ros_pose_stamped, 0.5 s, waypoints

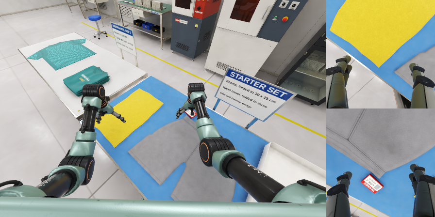R 601 -157 124, 0 0 -100, 0 100 0, 126, tips 0 -75 146, 12 74 147, -12 74 147. L 524 319 172, 0 0 -100, 0 -100 0, 126, tips 0 75 145, 12 -74 147, -12 -74 147. Base. Head 1 51. Camera 130 2 791, 62 1 -78, 2 -100 0
right_pose: {position: {x: 0.6009, y: -0.1573, z: 0.1239}, orientation: {x: 0.000, y: -1.000, z: 0.000, w: 0.002}}
right_gripper: {position: 0.1261}
right_thumb: {thumb_x: 0.0000, thumb_y: -0.0749, thumb_z: 0.1456}
right_index: {index_x: 0.0115, index_y: 0.0736, index_z: 0.1467}
right_middle: {middle_x: -0.0115, middle_y: 0.0736, middle_z: 0.1467}
left_pose: {position: {x: 0.5245, y: 0.3190, z: 0.1715}, orientation: {x: 1.000, y: 0.000, z: -0.002, w: 0.001}}
left_gripper: {position: 0.1261}
left_thumb: {thumb_x: 0.0000, thumb_y: 0.0751, thumb_z: 0.1454}
left_index: {index_x: 0.0115, index_y: -0.0741, index_z: 0.1465}
left_middle: {middle_x: -0.0115, middle_y: -0.0741, middle_z: 0.1465}
base: {forward: 0.0000, left: 0.0000, turn_left: 0.000}
head: {pan: 0.018, tilt: 0.897}

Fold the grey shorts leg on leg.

right_pose: {position: {x: 0.6015, y: -0.1567, z: 0.0507}, orientation: {x: 0.000, y: -1.000, z: 0.000, w: 0.001}}
left_pose: {position: {x: 0.5250, y: 0.3189, z: 0.0978}, orientation: {x: 1.000, y: 0.000, z: -0.001, w: 0.000}}
base: {forward: 0.0000, left: 0.0001, turn_left: 0.000}
